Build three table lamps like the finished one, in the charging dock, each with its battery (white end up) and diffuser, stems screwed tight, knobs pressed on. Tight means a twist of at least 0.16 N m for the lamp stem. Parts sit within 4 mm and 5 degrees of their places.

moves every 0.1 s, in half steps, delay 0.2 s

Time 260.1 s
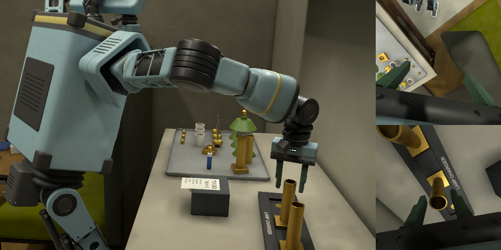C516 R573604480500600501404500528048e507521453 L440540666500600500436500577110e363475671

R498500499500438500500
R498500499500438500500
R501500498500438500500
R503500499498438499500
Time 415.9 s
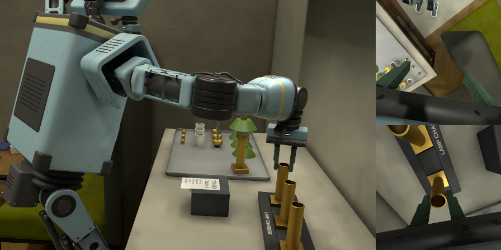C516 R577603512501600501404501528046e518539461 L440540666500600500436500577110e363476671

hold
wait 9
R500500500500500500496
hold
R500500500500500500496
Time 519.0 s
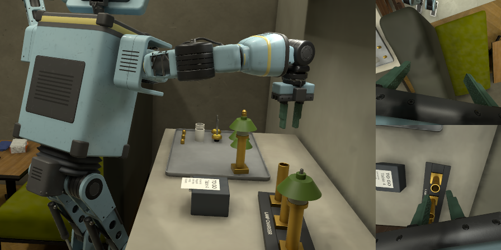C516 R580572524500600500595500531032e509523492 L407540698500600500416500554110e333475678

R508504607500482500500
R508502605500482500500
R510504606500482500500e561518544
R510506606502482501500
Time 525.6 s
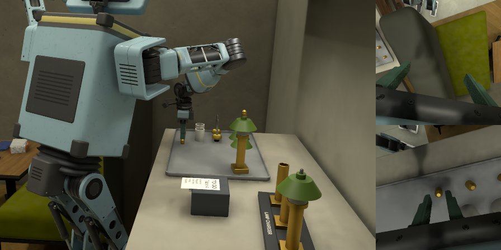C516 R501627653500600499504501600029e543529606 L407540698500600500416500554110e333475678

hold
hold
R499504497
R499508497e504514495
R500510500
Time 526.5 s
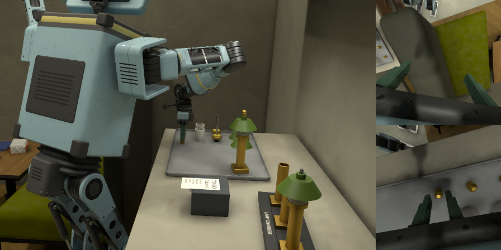C516 R501629653500600500504500600029e544533605 L407540698500600500416500554110e333475678

R499512502
R498510499
R498510499
R498508499
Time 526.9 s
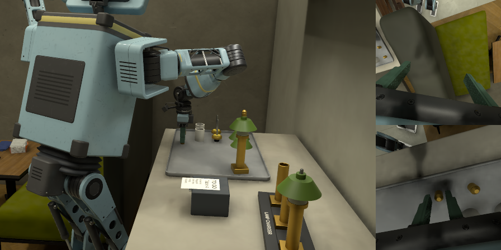C516 R500632653500600501504499600029e544534605 L407540698500600500416500554110e333475678

hold
hold
R500500500500500500471
hold
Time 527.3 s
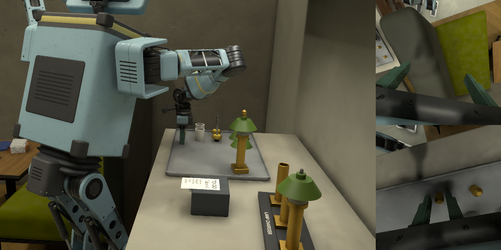C516 R500633653500600501504499600029e543535605 L407540698500600500416500554110e333475678

hold
hold
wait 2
R500488500500502500500
R502474501500504500500
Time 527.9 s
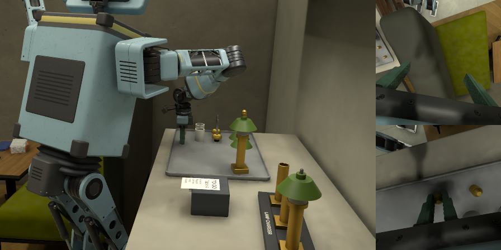C516 R500633653500600501504499600017e543535605 L407540698500600500416500554110e333475678

R504456502500508500500
R504444500499510502500
R503426499500512500500
R503416497500514500500
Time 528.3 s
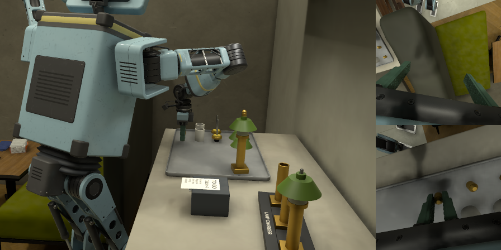C516 R501626653500600501508499600017e545530602 L407540698500600500416500554110e333475678

R508408493500516500500
R517408488497518501500e508448460
R533412480498518499500
R550424468500516500500
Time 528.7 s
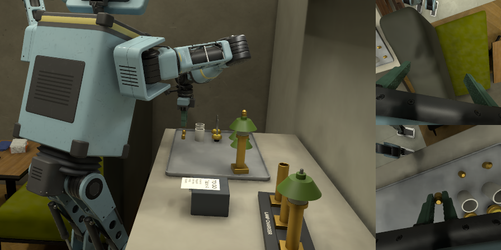C516 R502608652500600501519499598017e547520595 L407540698500600500416500554110e333475678

R564444457500516500500
R574460450498518499500
R581470449498518499500e513500409
R584476448500518500500
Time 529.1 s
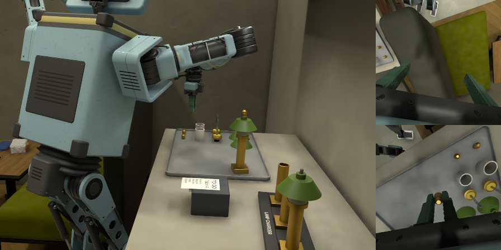C516 R514593645500600501532499595017e551516577 L407540698500600500416500554110e333475678

R584480447500518500500
R583486444498516499500
R585482445498516499500
R583480446500518500500
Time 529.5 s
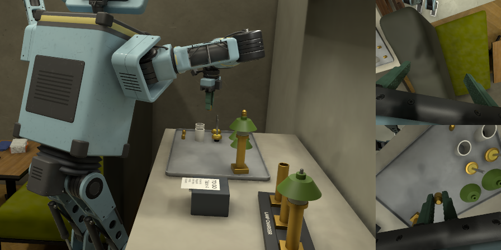C516 R532588633500600501544499590017e552520557 L407540698500600500416500554110e333475678

R583480446500518500500
R584478447498516499500
R585478445498516499500
R582480443498518499500
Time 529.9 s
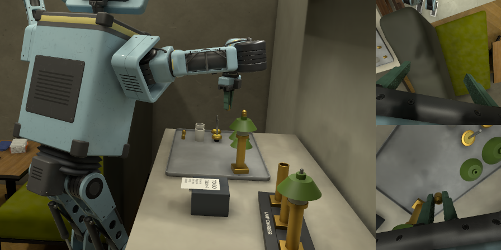C516 R550584621500600501555500583017e551526543 L407540698500600500416500554110e333475678

R579480440500518500500
R574478435501518498500
R569480428499518497500
R561482425498516499500
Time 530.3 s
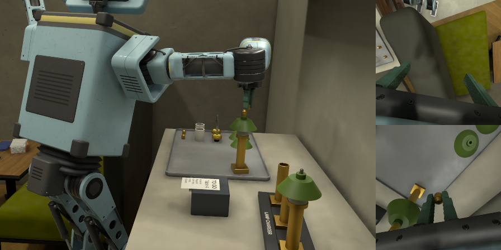C516 R567579609499600501566500576017e548531533 L407540698500600500416500554110e333475678

R555484415498516499500
R545484408500518500500
R529486403500518500500e472542452
R516490399498518499500
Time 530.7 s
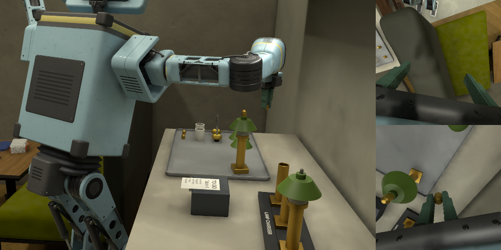C516 R580575591500600500575500567017e543537523 L407540698500600500416500554110e333475678

R503494398498518499500
R498492400500516500500e457524445
R493496397499516502500e454512443
R491494396498518499500e450500446 Le498498499
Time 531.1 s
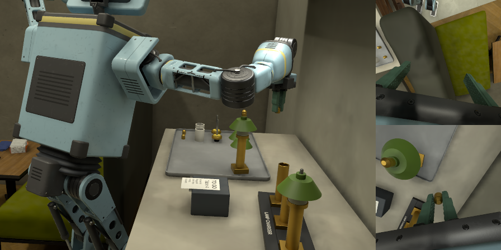C516 R583573570500600501583499556017e535545512 L407540698500600500416500554110e333475678

R491494396498518499500e446490446
R493492397500516500500e445480448
R492494399499516502500e443470452
R491498401500518500500e441460455
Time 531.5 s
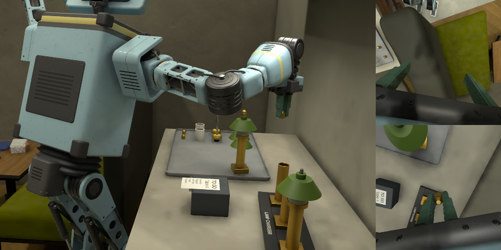C516 R582572547500600501589500545017e524544500 L407540698500600500416500554110e333475678

R487500399498518499500e438454458
R484496398500518500500e435446463
R486500397500518500500e440440472
R490502398498516499500e449452481
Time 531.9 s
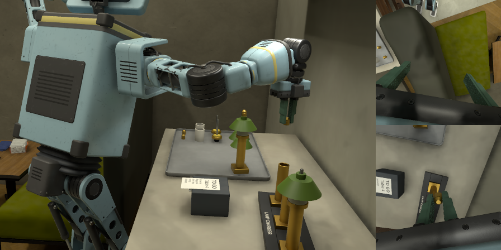C516 R579571525500600500594500533017e510534491 L407540698500600500416500554110e333475678

R488498397498516499500
R485502398500518500500
R485504398500518500500
R484504398500518500500e476504489
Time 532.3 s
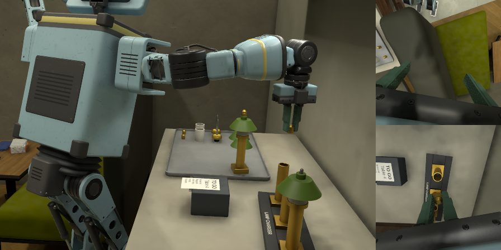C516 R577572503500600500598500521017e501527487 L407540698500600500416500554110e333475678

R484504398500518500500
R483502399498518499500
R482502401497516501500
R484500407500516500500e504502502
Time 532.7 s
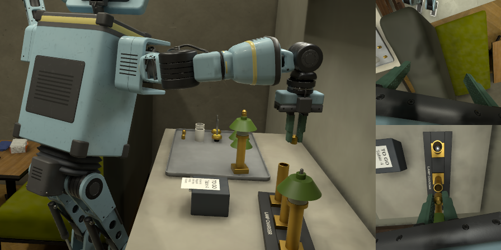C516 R573572481500600501600500507017e497527486 L407540698500600500416500554110e333475678

R489498415500514500500
R492498426498512499500
R494498438497510501500
R495498449497510501500
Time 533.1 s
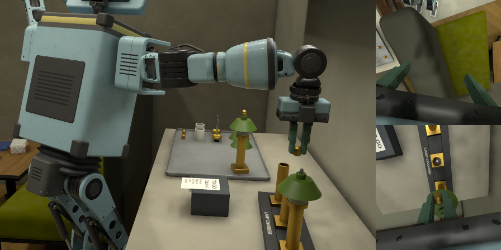C516 R570572461500600501600500496017e499527486 L407540698500600500416500554110e333475678

R497498463
R497500472498504499500
R500500487
R500500496500502500500
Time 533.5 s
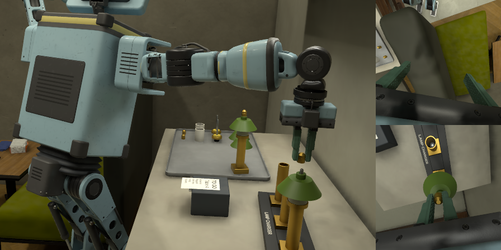C516 R569572451500600500600500490017e502526488 L407540698500600500416500554110e333475678

hold
hold
hold
R500502500
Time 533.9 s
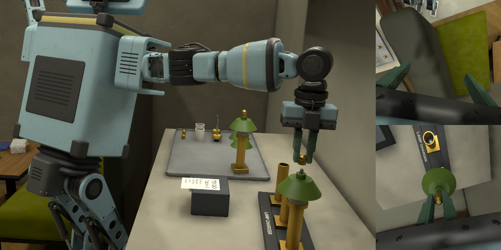C516 R569572450500600500599500489017e503526488 L407540698500600500416500554110e333475678

R503504499
R503506499
R503508499
R503508499
R502506501
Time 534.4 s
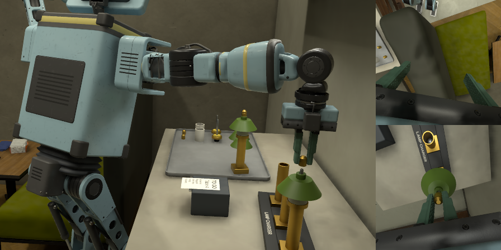C516 R570573450500600500599500489017e503527488 L407540698500600500416500554110e333475678

R502504501
hold
hold
hold
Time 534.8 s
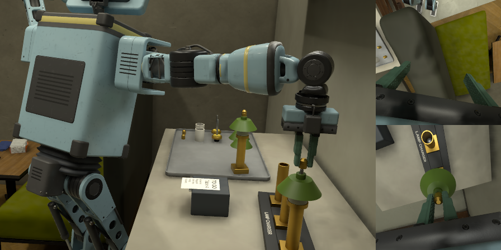C516 R570574450500600500599500489017e504527488 L407540698500600500416500554110e333475678

hold
R500502500
hold
R497502501
R497502501
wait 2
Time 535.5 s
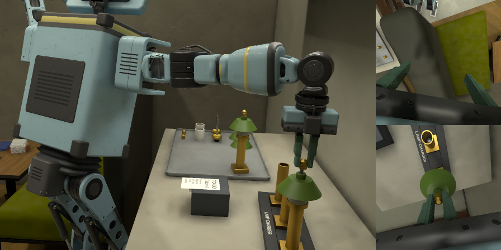C516 R570575450500600500599500489017e503528488 L407540698500600500416500554110e333475678

hold
R500502500
R499502497
R499502497
R500504500
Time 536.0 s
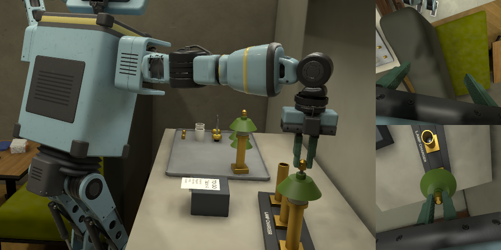C516 R570575450500600500599500489017e503528488 L407540698500600500416500554110e333475678

hold
R500504500
hold
R500504500
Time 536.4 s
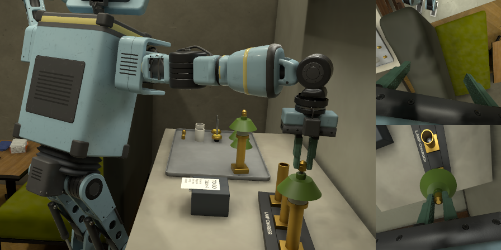C516 R570576450500600500599500489017e503528488 L407540698500600500416500554110e333475678

R500504500
R500504500
hold
R500502500
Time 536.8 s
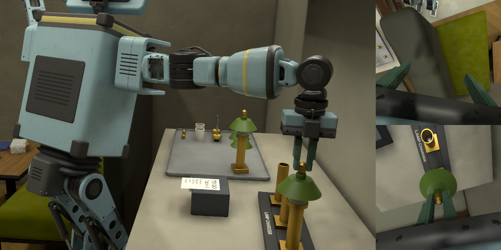C516 R570577450500600500599500489017e503528488 L407540698500600500416500554110e333475678

R500504500
hold
R500504500
hold
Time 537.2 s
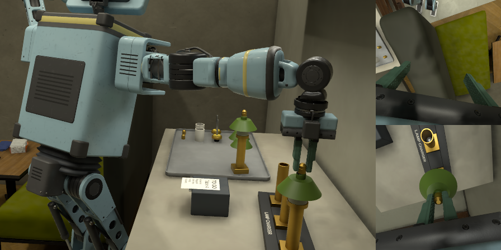C516 R570577450500600500599500489017e503529488 L407540698500600500416500554110e333475678

R500500500
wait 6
R500498500
R500496500
R500494500
R499494502
hold
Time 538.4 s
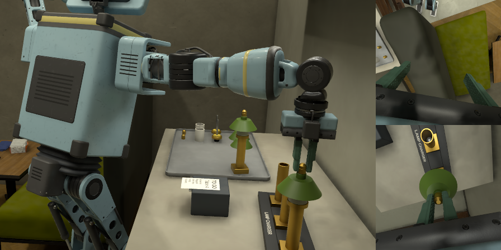C516 R570577450500600500599500489017e503528488 L407540698500600500416500554110e333475678

R500496500
hold
hold
hold
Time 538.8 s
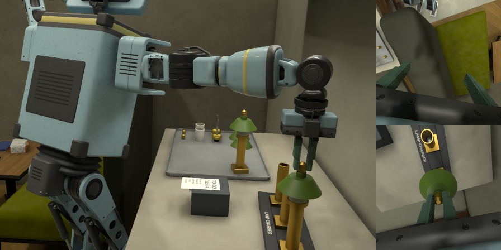C516 R570576450500600500599500489017e503528488 L407540698500600500416500554110e333475678

R499500502
R500502500
R498504499
R498504499
R500504500
R500504500
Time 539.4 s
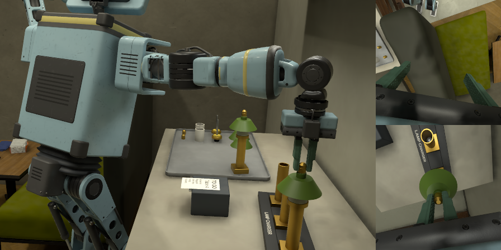C516 R570577450500600500599500489017e503529488 L407540698500600500416500554110e333475678

R500504500
R500506500
R500500500
hold
hold
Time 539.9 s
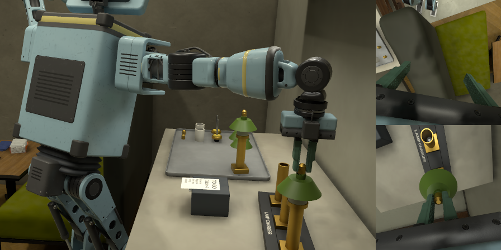C516 R570577450500600500599500489017e503529488 L407540698500600500416500554110e333475678

hold
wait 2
R500500500500500500514
R500500500500500500513
hold
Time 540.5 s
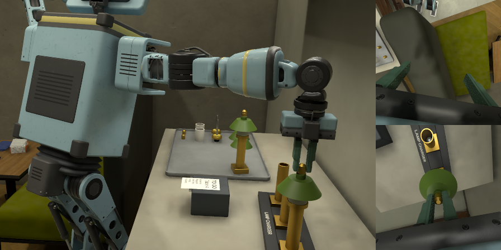C516 R570577450500600500599500489021e503529488 L407540698500600500416500554110e333475678

hold
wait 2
R500488500
R501474503
R502458510
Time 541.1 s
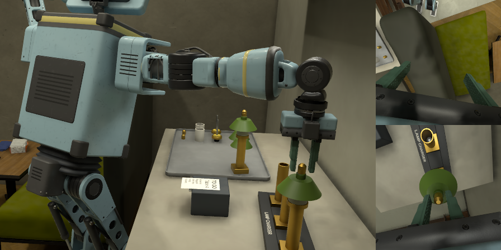C516 R570577450500600500599500489030e503528488 L407540698500600500416500554110e333475678

R503452521500498500500
R506464549500492500500
R509482579502488501500
R511496595502484501500
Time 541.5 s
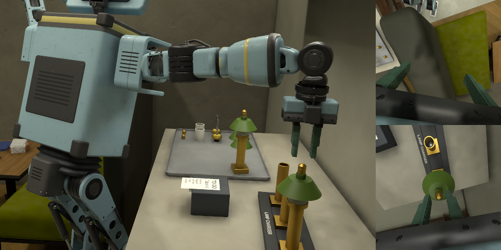C516 R571568455500600500600500491030e501523488 L407540698500600500416500554110e333475678

R512504603500482500503e482506492
R513506601500484500500
R515506600502484501495
R516506598502482501500
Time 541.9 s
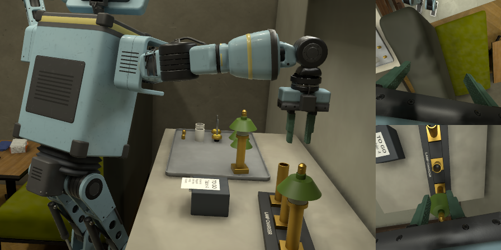C516 R573568476500600499600500503033e497523486 L407540698500600500416500554110e333475678

R515506600502482501500e515506505
R515504602502484501500
R514504603503484499500
R512504603501482498500e528504511
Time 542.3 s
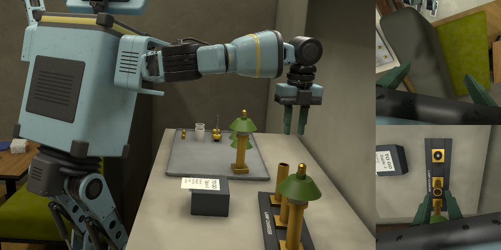C516 R576569498500600500599500516028e501524488 L407540698500600500416500554110e333475678

R511504604500482500503
R511506604502482501500
R511508604502482501497e545508521
R510508602500484500500
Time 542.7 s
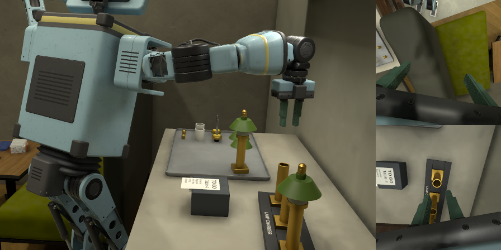C516 R578570520500600500596500529031e508524491 L407540698500600500416500554110e333475678

R510508602500484500500
R509508604500482500500
R508504605502482501500e557516540
R508506605502484501500
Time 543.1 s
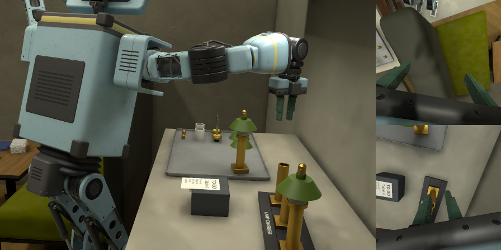C516 R580572543500600500591500541027e519525497 L407540698500600500416500554110e333475678

R507506603501484498503
R502506605501482498500
R500506604500482500495
R505506604500484500500
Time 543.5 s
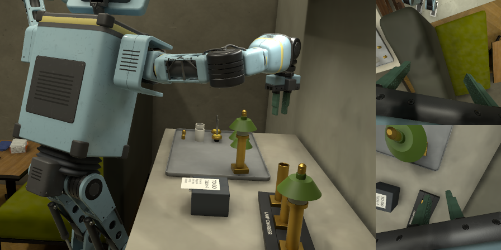C516 R582573565500600500585500552030e531529508 L407540698500600500416500554110e333475678

R508506596500484500497
R509506586502486501500
R507504576500488500500
R505504564500490500500
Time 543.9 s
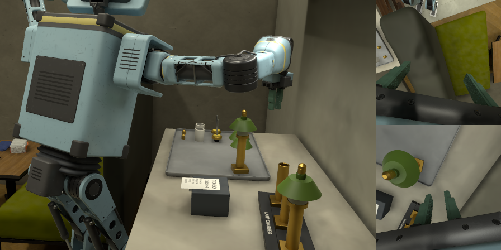C516 R583574586499600500579500562024e543534522 L407540698500600500416500554110e333475678

R504502553501490498500
R504500539501492498500
R500500529
R500502515500498500500
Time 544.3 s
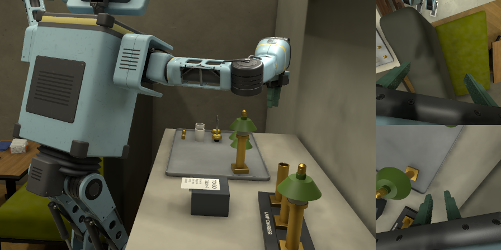C516 R584574598500600500574500567024e548538532 L407540698500600500416500554110e333475678

hold
hold
hold
hold
hold
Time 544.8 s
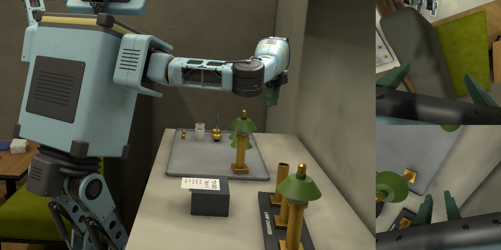C516 R584575600500600500573500568024e548539534 L407540698500600500416500554110e333475678

R498502504
R495506515501496503500e503496508
R487514532503492503500
R482520549505488504500
R472532564506482507500e512506536
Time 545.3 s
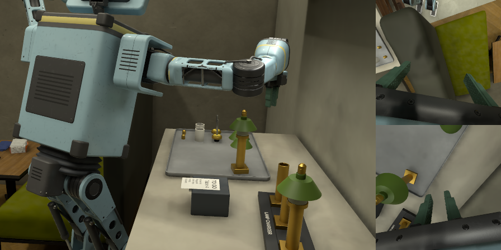C516 R583576603499600501571500570024e549538535 L407540698500600500416500554110e333475678

R466532577506480507500
R459530584506478507500e516500551
R449536591506474507500e514496560
R442532597507472508500e514494566
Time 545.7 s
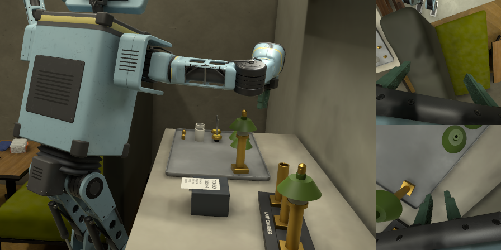C516 R575583619493600504560501580024e552540545 L407540698500600500416500554110e333475678

R436530600508470506500e511486571
R432538594503472503500e508488577
R434524591504472502500e501476578
R433526582502472501500e497472578
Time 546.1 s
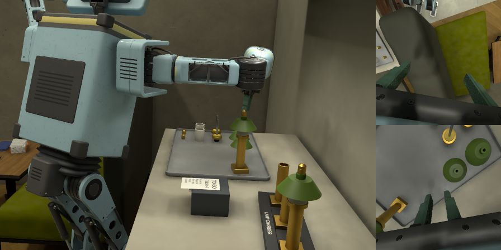C516 R562590640488599506542500591024e554537561 L407540698500600500416500554110e333476678

R438524572501474498500e494466574
R443524562499476497500e491464571
R451518554500478496500e487460567
R462514544500480491500e483458560
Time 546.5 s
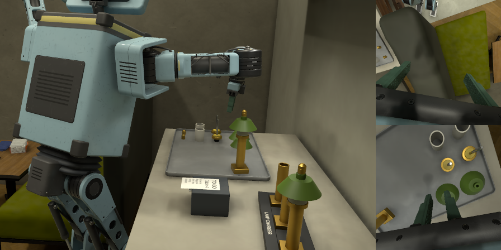C516 R548596656487599503523500597024e553530578 L407540698500600499416500554110e333475678

R472512536498482490500e480458552
R480510528498486490500e481462546
R487506523500488491500e480464537
R493506515499490493500e482470529
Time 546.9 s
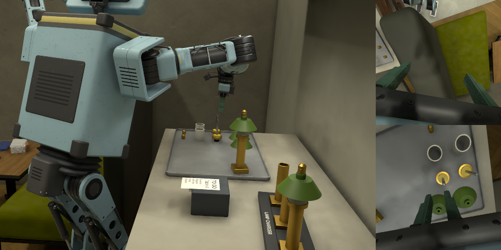C516 R541598664494600501510500600024e549522589 L407540698500600500416500554110e333475678

R499498513499494493500
R499506506498496495500e490484517
R500504504500498496500
hold
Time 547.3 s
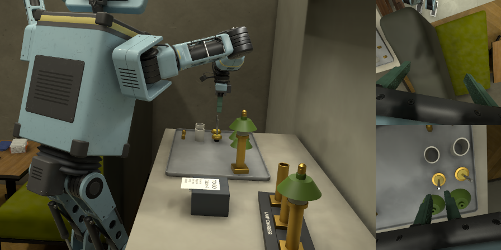C516 R540599667499600500504500600024e546517595 L407540698500600500416500554110e333475678

hold
hold
hold
R500506500500500500503
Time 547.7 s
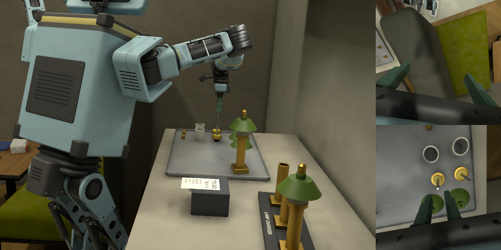C516 R540599667500600500504500600024e545516595 L407540698500600500416500554110e333475678

R500514500e504514500
R500524500e508528497
R501530498500500500497e510536498
R500536500
